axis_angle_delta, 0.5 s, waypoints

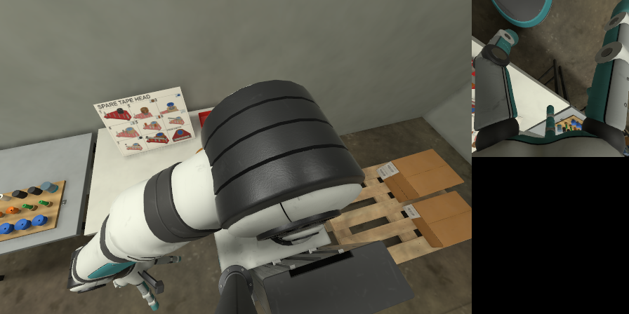R 58 433 1130, 0 0 -100, 19 98 0, 153, tips 0 -84 147, 110 -36 132, 50 68 147, -50 68 147, -110 -36 132. Base. Head -15 61. Camera 2 173 1777, 47 -13 -87, -26 -97 0

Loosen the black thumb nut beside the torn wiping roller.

position: 9.5 -2.3 -2.7; rotation: 0.00 0.00 -1.00 60.2; gripper: 11.7; thumb: 0.0 1.5 0.0; index: 0.2 -0.1 -0.2; middle: -1.3 -1.7 0.0; ring: 1.3 -1.7 0.0; little: -0.2 -0.1 -0.2
base: 0.0 0.0 0.0
